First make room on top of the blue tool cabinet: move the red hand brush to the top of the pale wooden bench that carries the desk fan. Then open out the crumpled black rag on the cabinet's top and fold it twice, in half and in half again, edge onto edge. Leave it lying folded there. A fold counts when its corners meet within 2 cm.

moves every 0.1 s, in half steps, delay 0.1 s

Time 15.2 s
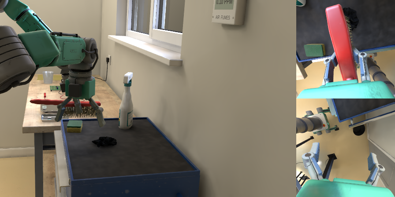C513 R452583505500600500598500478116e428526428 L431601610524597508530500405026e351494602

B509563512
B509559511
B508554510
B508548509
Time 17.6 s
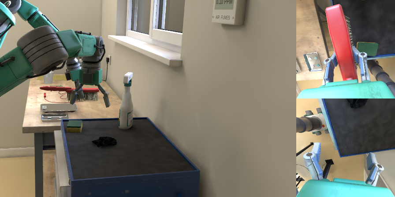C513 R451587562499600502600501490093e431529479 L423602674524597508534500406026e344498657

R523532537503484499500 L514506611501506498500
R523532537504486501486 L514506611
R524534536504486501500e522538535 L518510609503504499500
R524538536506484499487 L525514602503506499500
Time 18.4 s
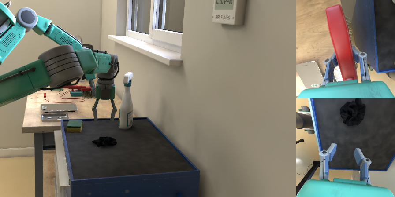C513 R463604579498600507599501515041e439542495 L434612722525597506525500403026e353522687

R523544533506484499500 L546536585501506498500
R521540529506484499494e513544538 L545538579501506498500
R516530523504488501500e510540531 L538542565501506498500
R511520515503492499500e505530525 L531546550
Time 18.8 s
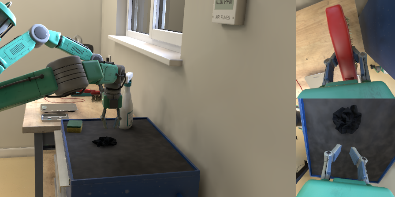C513 R468614587496599510596501527024e442551501 L444622742525597505520500402026e364542695

R503510507 L525550531
R500502500501498498500 L519552518
L515546506501502498500
L511538502
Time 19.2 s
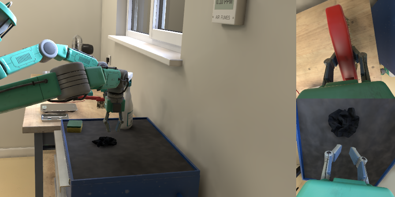C513 R470616590496599511595500530024e442552503 L450634750525597505519500402026e371558696

L507524500
L504512498
L501502496
L496496495
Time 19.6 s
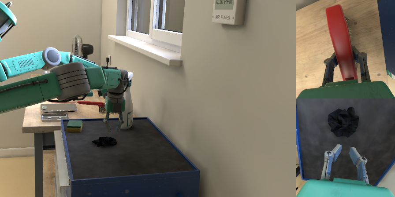C513 R470616589496599511595500530024e442552503 L452640751525597504518500402026e374563696

hold
R497498498
hold
hold
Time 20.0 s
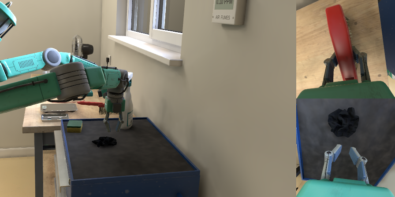C513 R470616589496599511595500530024e442552503 L452640751525597505518500402026e374563696

L495492494
hold
L495492494
hold
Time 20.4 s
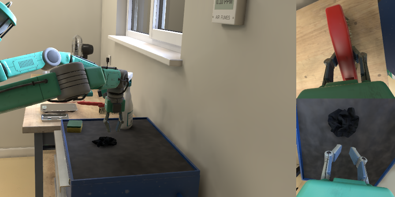C513 R470616589496599511595500530024e442552503 L451640751525597505518500402026e374563696

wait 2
L496498495
L496502495
L496504495
L495504494
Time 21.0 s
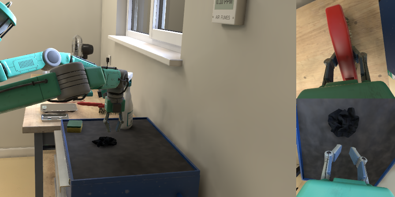C513 R470616590496599511595500530024e442552503 L451642751525597505518500402026e374564696

L495506494
L496504495
L496504495
L496504495
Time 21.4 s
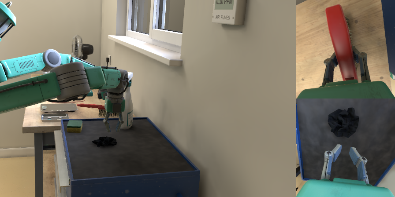C513 R470616590496599511595500530024e442552503 L451644751525597505518500402026e374565696

L496504495
L496504495
L496504495
L496504495
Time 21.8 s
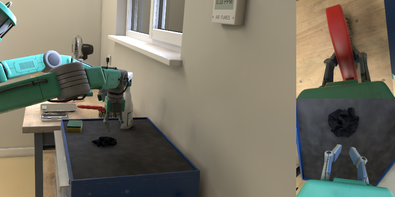C513 R470616589496599511595500530024e442552503 L451646751525597505518500402026e374567696

L496494495
hold
hold
hold
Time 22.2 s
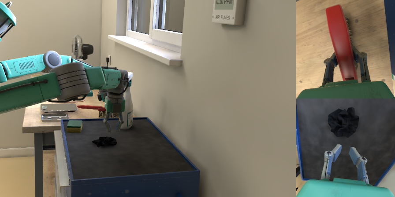C513 R470616589496599511595500530024e442552503 L451646751525597505518500402026e374567696

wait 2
L495494497500500500540
L495492497500500500540
L496492495500500500540
L496492495500500500540
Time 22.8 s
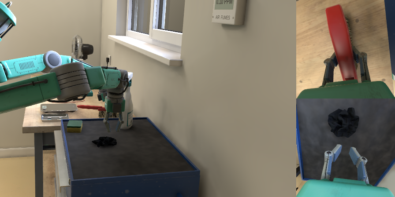C513 R470616590496599511595500530024e442552503 L451646751525597504518500402026e374567696

L497492493500500500540
L496494492500500500534
hold
L495496497
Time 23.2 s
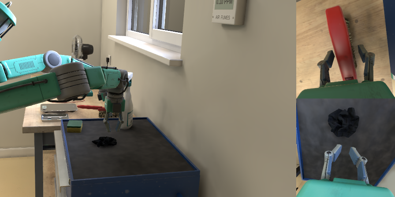C513 R470616589496599511595500530024e442552503 L451646751525597504518499402068e374566696

hold
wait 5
L497496493
hold
hold
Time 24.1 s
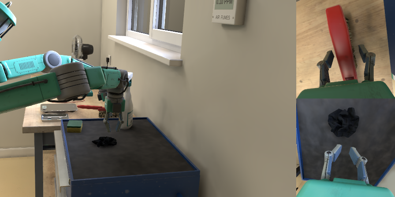C513 R470616589496599511595500530024e442552503 L452646751525597504518499402069e375567696

hold
L493484495
L490470493
L486448493
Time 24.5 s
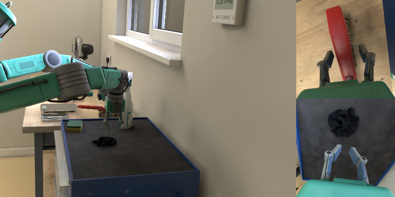C513 R470616590496599511595500530024e442552503 L451644750525597504518499402069e373564696

L483430493
L480416491
L476410481502502501497
L474414463501508503500
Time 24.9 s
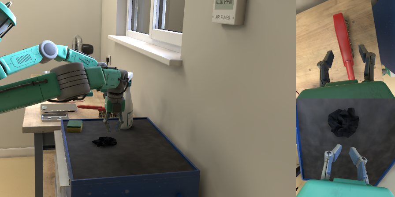C513 R470616590496599511595500530024e442552503 L447627749526597505518500402069e367550696

L473424440499516504491
L470440416500522507500
L469450396502528508494
L470456385502530508500
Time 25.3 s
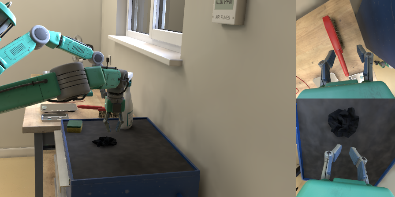C513 R470616589496599511595500530024e442552503 L441614732522598501502501400054e358532692

L470458380500532510494
L471462379499534509500
L476466379499534509495e482462473
L484476378499536509500e494472474
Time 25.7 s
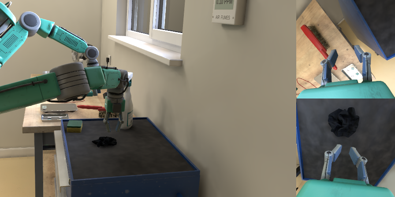C513 R470616589496599511595500530024e442552503 L435606707516599498477501403043e351518684

L493484376500538507495e508480471
L504494374500540507500e523486470
L512502373498540506496
L515508372498542506500
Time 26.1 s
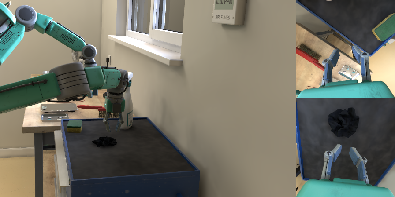C513 R470616589496599511595500530024e442552503 L435605680510599494450500413034e353513677

L515508375499542504496
L519508380499540504500
L524512383498540503497
L536514391498538499500
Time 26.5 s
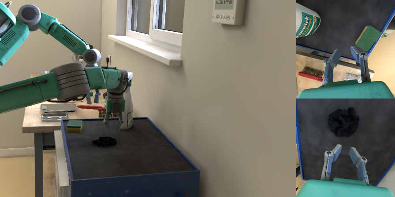C513 R470616589496599511595500530024e442552504 L440608653504600492426498433027e363513668

L546518401498536496500
L552520407498534496500
L553522415498532496497
L550520423498530496500
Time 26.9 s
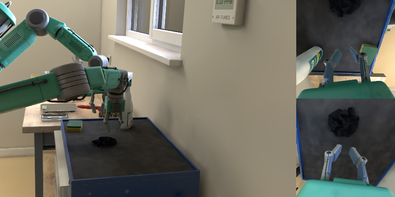C513 R470616589496599511595500530024e442552504 L451613633504599490411499455024e376519659

L542516434498526496500
L529510454498518496500
L516504472498510496500
L506500487
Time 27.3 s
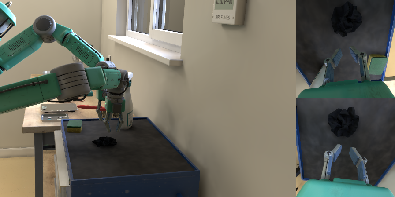C513 R470616589496599511595500530024e442552504 L458616622504599489405500469024e384524654

L501498496498502499500
hold
hold
hold
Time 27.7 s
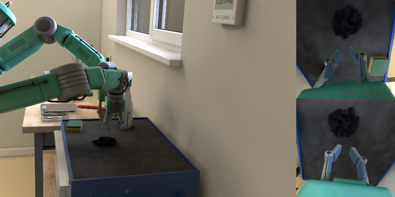C513 R470616589496599511595500530024e442552504 L459616622504599488405500470024e384524654

hold
L499498502
L499498504
hold
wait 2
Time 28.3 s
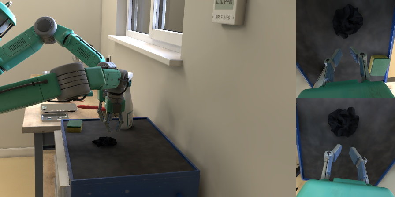C513 R470616589496599511595500530024e442552504 L459616623504599488405500470024e384525655

R497506505503496499500 L500506493500498500500
R497518512504490501500 L505520486498498499500
R496536519504482501500 L509538480497498498500
R496550527507478500500 L513550475494496498500e531542497
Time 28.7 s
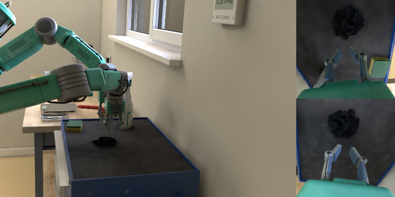C513 R469619591496599513594500535024e442556506 L460620621505599487405500469024e386527653

R495556525507480500500 L511556476494496498500e533546498
R495552518506486499500 L508550481e528540495
R497534508503492499500 L503534488498498499500
R497518501 L499518494
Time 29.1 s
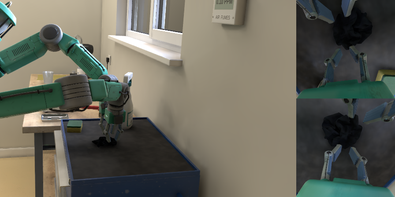C513 R469632596493598516588498547024e443563509 L463632616505599484406500467024e391534653

R497506498 L497506498
hold
R497496498
hold
L498498499
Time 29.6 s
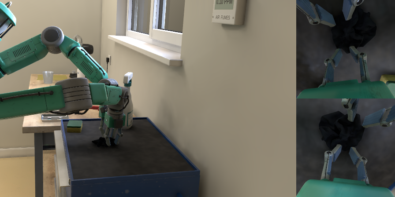C513 R469634596493598517588498548024e443564509 L463634616506598483406500466024e392535653

R498502499 L498502499
R498506499 L497506498
R498508499 L497508498
R497508498500500500497 L498508499
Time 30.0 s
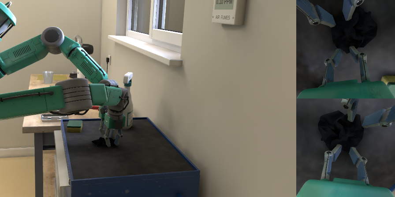C513 R469635597493598516588498548024e443564509 L463635616506598483406500466024e392536652

R497508498500500500496 L498508499
R498496499500500500509 L498496499
hold
L498498499
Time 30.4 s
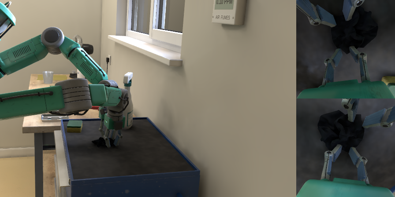C513 R469635597493598516588498548020e443564509 L463635616506598483406500466024e392536652

R497496498
hold
hold
R498498499 L498500499
R498500499501500498490 L498502499501500498490
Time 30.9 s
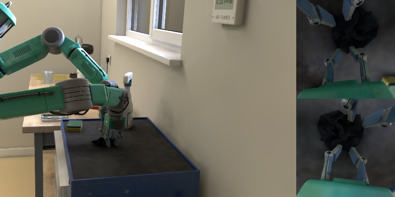C513 R469635597493598516588498548023e443564509 L463635616506598483406500466024e392536652

R497502498500500500490 L498504499501500498490
R498504496500500500490 L498506499500500500490
hold
R503504499500500500493 L500506500500500500493
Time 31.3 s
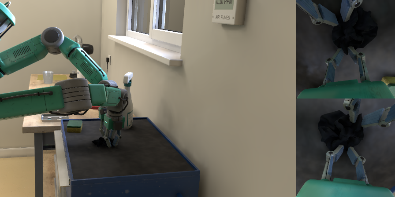C513 R468635596494598517588498548013e444564509 L462635616506598483406500466014e393536652

R503504499500500500493 L500506500500500500493
R501504498500500500493 L500506500500500500493
hold
R500502500500500500495 L500504500500500500495
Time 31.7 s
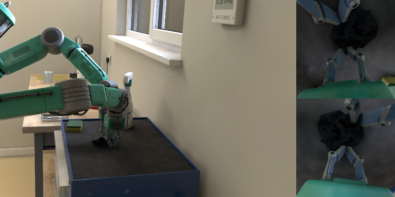C513 R469636596493598516588498548002e443565509 L462635616506598483406500466005e393536652

hold
hold
hold
hold
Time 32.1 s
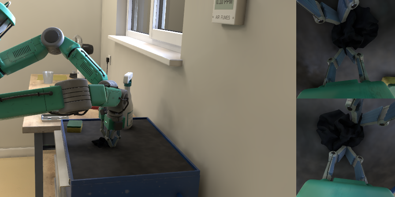C513 R469636596493598516588498548000e443565509 L462635616506598484406500466004e393536652

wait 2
R500496500501500498510 L500504500498500499500
R501490498501500498513 L500502500497502498500
R502478497497502498500 L499502502492502497500
R501470496494502498522 L499500502491500496500
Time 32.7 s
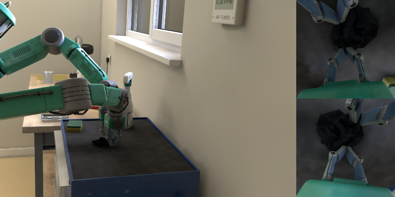C513 R469634596494599516588498547013e443563509 L462635616507598481406500467004e392536654

R501466496491502496500 L498500503489500495500
R502466494489504495503 L498500503489500495500
R501472496491504496500 L498500503492500497500
R499482497494502498500 L499500502497500498500
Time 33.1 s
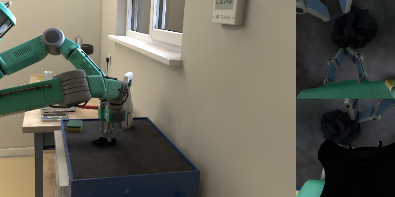C513 R470628595497600509589498545025e441558512 L462635616510596473406500467004e391538660

L497500501498500499500
R499496497
hold
hold
R496502502
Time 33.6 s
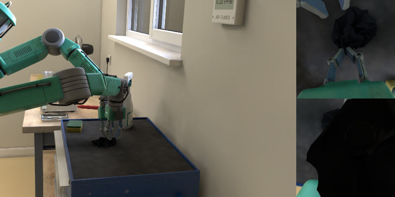C513 R470627595498600508589499545025e441557512 L462635616510596472406500466004e390538660

R498506506497502501494
R498514511497506501500
R497520515500506500491e500526522
R498524513500506500500e500530522
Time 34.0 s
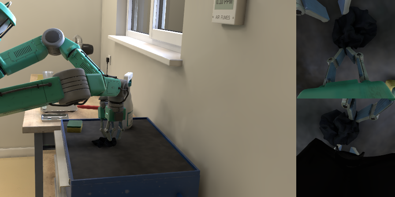C513 R470629597497600506590500543021e441560516 L462635616510596472406500466004e390538660

R499526509
R498522506500502500500
R499516502
R498510499
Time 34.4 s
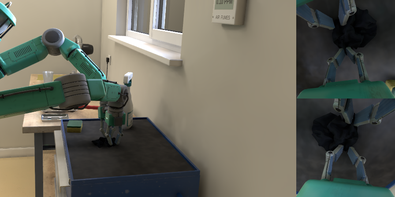C513 R470635599497600506592500540016e440563518 L462635616510596472406500466004e390538660

R497506498498500499484
hold
R498506499500500500500
hold
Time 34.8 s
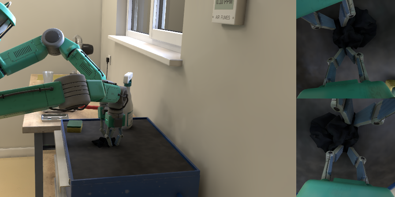C513 R470636599497600506592500540015e440564519 L462635616510596472406500466004e390538660

hold
hold
hold
hold
